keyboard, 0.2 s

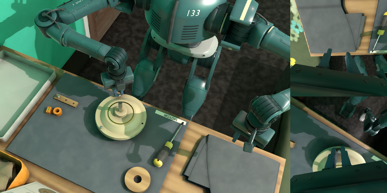R -65 1029 695, 0 100 1, 94 0 34, 14. L 346 913 432, 0 100 0, -77 0 64, 40. Base. Camera 1104, 3 83 55, 100 -4 0

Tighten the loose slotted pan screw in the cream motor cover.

R> a2 r1 s2 q26
